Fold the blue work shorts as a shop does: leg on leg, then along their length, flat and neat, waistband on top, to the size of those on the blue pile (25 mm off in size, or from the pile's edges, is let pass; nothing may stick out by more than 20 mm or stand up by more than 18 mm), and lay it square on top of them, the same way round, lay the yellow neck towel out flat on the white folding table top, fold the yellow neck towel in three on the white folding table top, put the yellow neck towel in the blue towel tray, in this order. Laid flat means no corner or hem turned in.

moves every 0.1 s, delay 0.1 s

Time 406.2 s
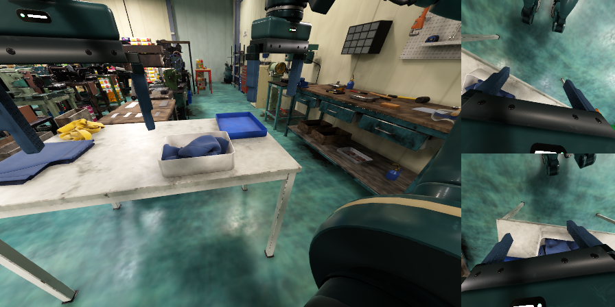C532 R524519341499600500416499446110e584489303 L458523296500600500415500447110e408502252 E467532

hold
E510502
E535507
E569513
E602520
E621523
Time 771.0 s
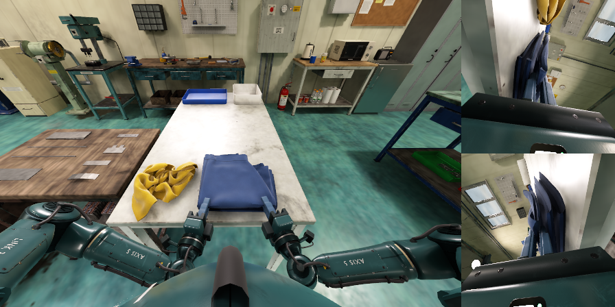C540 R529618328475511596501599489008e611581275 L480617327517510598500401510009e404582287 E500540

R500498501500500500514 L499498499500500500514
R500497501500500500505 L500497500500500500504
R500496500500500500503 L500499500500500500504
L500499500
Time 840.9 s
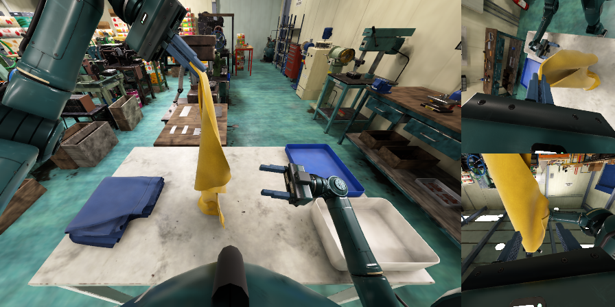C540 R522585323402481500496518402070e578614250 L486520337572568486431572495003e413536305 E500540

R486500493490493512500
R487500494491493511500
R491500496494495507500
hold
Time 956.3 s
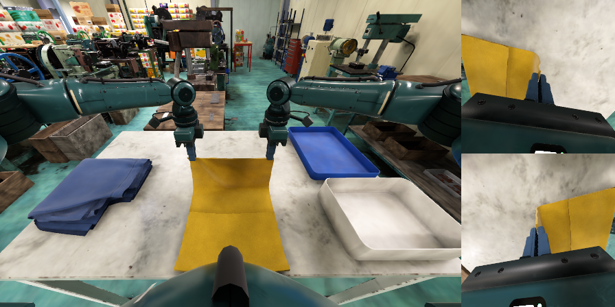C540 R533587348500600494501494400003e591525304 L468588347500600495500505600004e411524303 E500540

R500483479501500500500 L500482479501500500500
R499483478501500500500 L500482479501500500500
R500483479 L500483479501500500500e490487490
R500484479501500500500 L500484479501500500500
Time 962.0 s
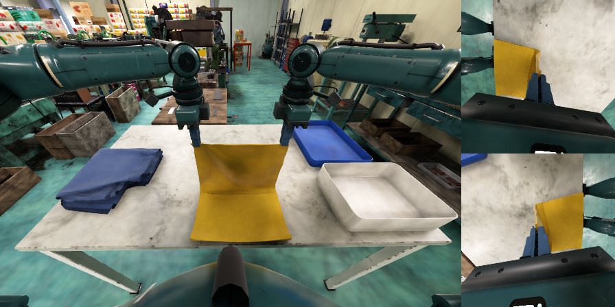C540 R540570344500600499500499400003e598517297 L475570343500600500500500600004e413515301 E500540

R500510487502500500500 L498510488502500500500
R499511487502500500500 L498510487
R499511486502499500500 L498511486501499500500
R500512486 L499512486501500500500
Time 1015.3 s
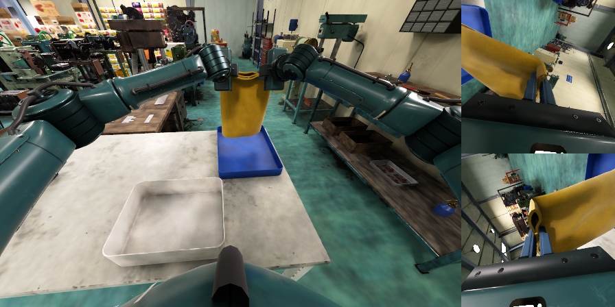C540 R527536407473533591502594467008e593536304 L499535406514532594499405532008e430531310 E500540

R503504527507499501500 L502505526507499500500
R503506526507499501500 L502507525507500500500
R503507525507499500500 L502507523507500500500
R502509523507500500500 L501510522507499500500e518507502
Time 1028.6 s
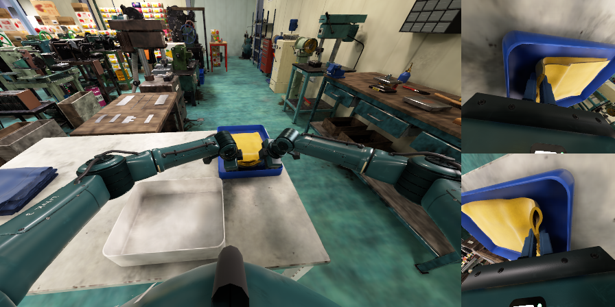C540 R533619376476587542507545411008e598559299 L505620374517587546494455589008e433565307 E500540

R501501500
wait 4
R501501500
hold
hold
R500501500
hold
R500501500500500500508 L500501500499500500508
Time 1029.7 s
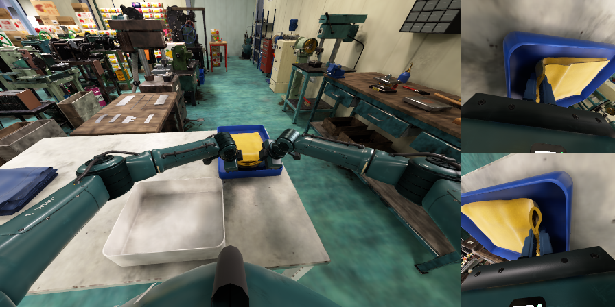C540 R534620375476588542507545411008e598559299 L505620374517587546494454589008e433565307 E500540

L499500500
R500500500500500500515 L499500500500500500514
R500499500500500500504 L500499500501500500503
hold
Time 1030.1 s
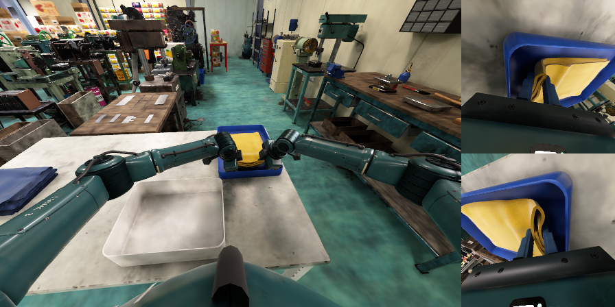C540 R533620375476587542507545411023e598559299 L504620374517587546494455589023e433565307 E500540

R500499500500500500497 L500499500
R500499500500500500512 L500499500500500500513
hold
L500499500
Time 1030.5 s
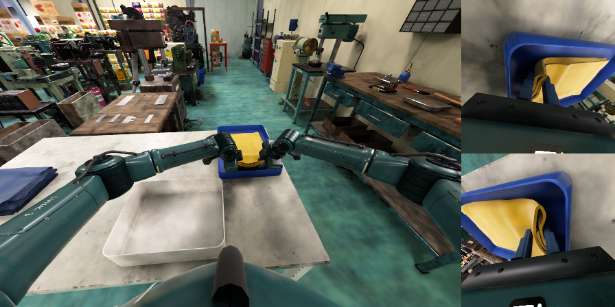C540 R534620375476587542507545411026e598559299 L505620374517587546494454589023e432565307 E500540

hold
R500498500 L500498499
R500495498 L500495498
R500492497501500500500 L500492497
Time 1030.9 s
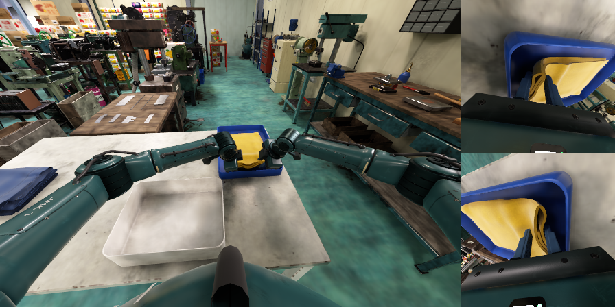C540 R534619375476587542507545411026e599559299 L505619373517587546494454589026e432565307 E500540

R500492496501500500504 L500492496501500500504
R500492496 L500492496e497493501
R500492497501500500500 L500492496
R501489496 L500489495
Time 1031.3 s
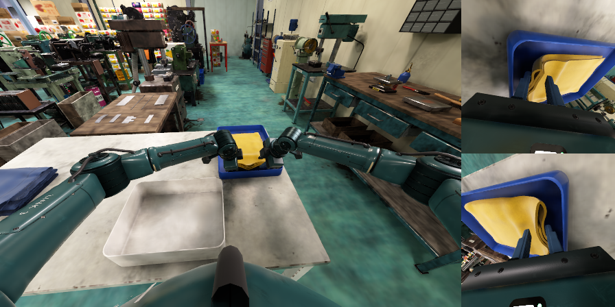C540 R534617374476587543507546411030e600558298 L504617372517587547494453588030e431564308 E500540

R502485493 L500486493
R502481491 L500482492
R502481490 L500481491
R502486492 L500485493
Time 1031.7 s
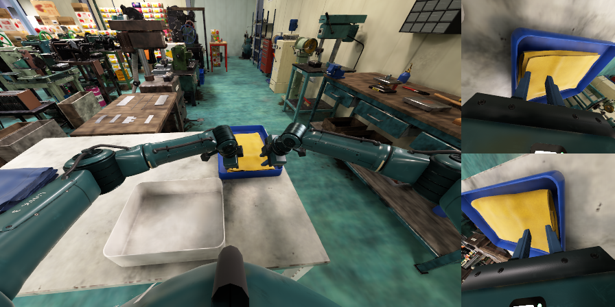C540 R534610371476587544507547412030e603555297 L504610369517587547494453588030e429561308 E500540

R500493496
L500499499
hold
hold
R504492494499500500512 L494491493500500500512
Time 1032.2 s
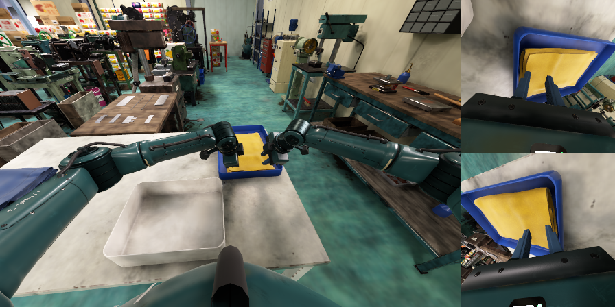C540 R535607369476587544507546412030e605554296 L505607368517587547494453588030e428560308 E500540

R508483488499500500524 L488482486499500500524
R510475484499500500500 L485475482
R510474483498500500521e514485490 L485475481498500500521
R510476483 L484475481
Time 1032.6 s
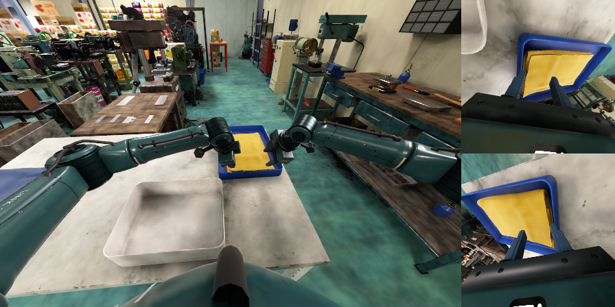C540 R537601365476587543507545411053e608551294 L501601363517587546494454589054e423557307 E500540

R510478483498500500515 L483477481498500500514
R510481482498500500500 L482480480498500500500
R511482483497500500514 L481482481497500500513
R512484484 L479484482497500500500
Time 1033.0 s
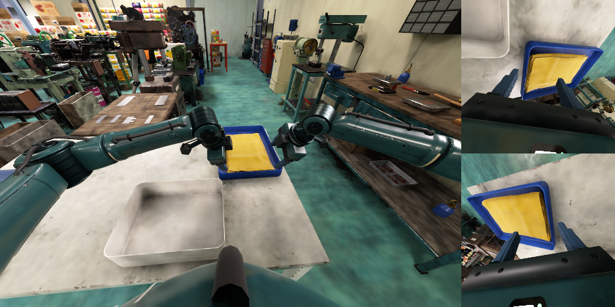C540 R541592358476588540507543410077e614547289 L494592355517588544494456590077e414554305 E500540

R512485484497499500513 L478486482497500500514
R512487484497500500500 L478487481497500500500
R512487484497500499513 L478488482497500500514
R510489486498500499500 L480489484
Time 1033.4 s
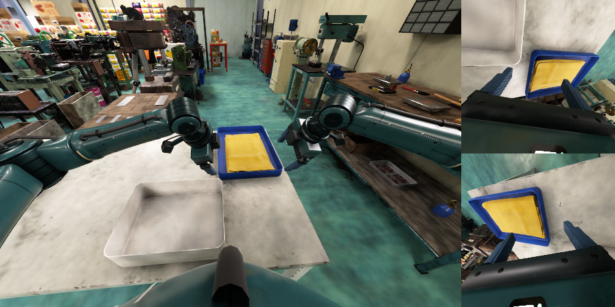C540 R547586351476590537507540409099e619544284 L485586347517590541494460591099e405551301 E500540

R507491489498500500500 L483491488498500500500
R504495493498500500500 L490494493
hold
hold
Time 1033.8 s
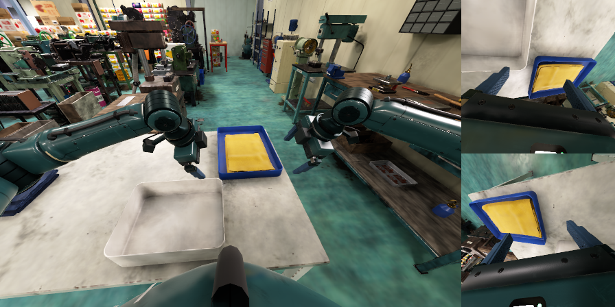C540 R550582346476591534508537407110e621542281 L478582342518591539494462592110e399549297 E500540

hold
R500500500
hold
B494502504
B484506510
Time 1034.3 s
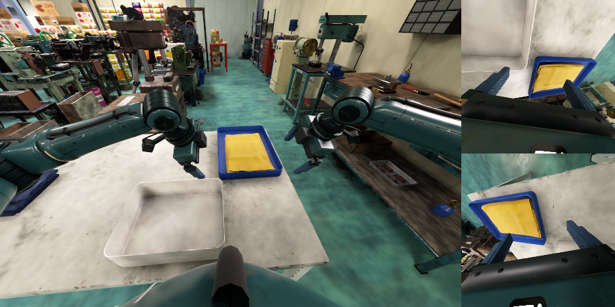C540 R550582346476591534508537407110e621542281 L478582341518591538494462592110e399549297 E500540

B472510517
B462514524
R500499499 B453516530
B445518534
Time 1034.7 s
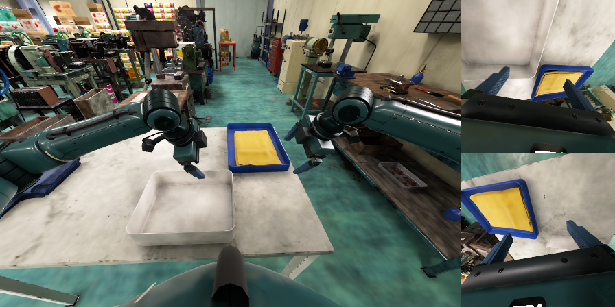C540 R550582346476591534508537407110e622542282 L478582341517591538494462592110e401549301 E500540

B440520537
B437521539
B436522540
B436521540
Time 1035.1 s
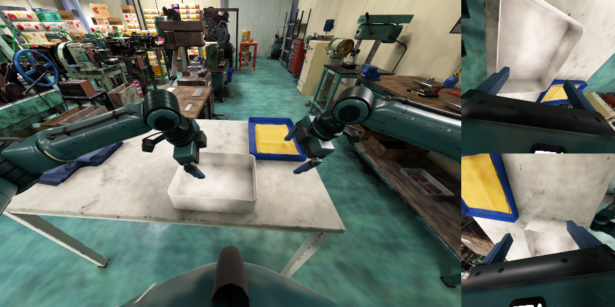C540 R550582346476591534508537407110e623542282 L478582341518591538494462592110e401549302 E500540

B440520538
B445518535
B454516529
B463513524
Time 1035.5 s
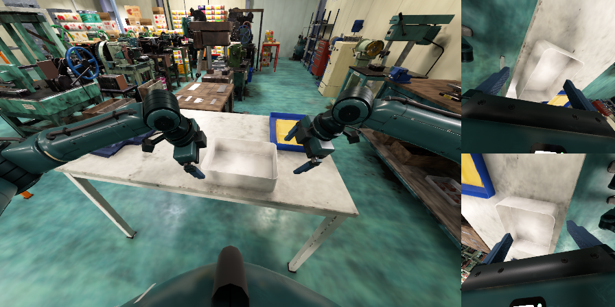C540 R550582346476591534508537407110e623542282 L478582342518591539494462592110e401549301 E500540

B473510517
B484506510
hold
L501501501
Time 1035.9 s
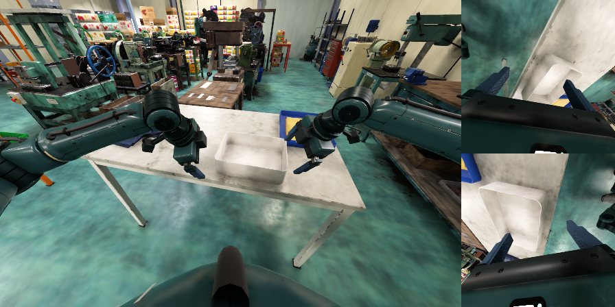C540 R550582346476591534508537407110e621542281 L478582342518591539494462592110e399549298 E500540

hold
hold
hold
hold
